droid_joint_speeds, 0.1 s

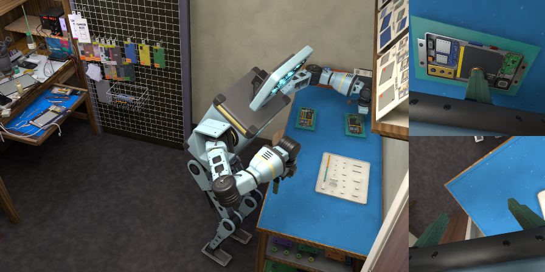R joints 129 51 -77 124 -71 103 -104, 389 -213 1057, 0 0 -100, 0 100 0, 110. L joints 92 83 -67 79 88 -87 19, 433 636 890, 0 0 -100, -41 91 0, 0. Torso joints 399. Base. Camera 850 -1358 2329, -47 60 -65, 79 61 0

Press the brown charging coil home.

[0.00, -0.02, 0.00, -0.01, 0.00, 0.00, 0.00, 0.00, -0.04, -0.02, -0.02, -0.03, 0.00, 0.05, -0.02, 1.00, 0.000, 0.000, 0.000, 0.00]
